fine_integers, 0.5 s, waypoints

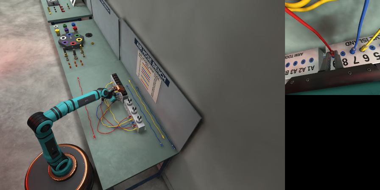R 777 100 60, 65 -14 -75, 21 98 0, 13. Base. Camera 204 -811 1450, 45 45 -77, 78 -62 9
77699,10020,6035,2505,24014,-944,1255,0,0,0

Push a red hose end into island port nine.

79045,9759,5986,2496,23937,-952,0,-8,-1,-1
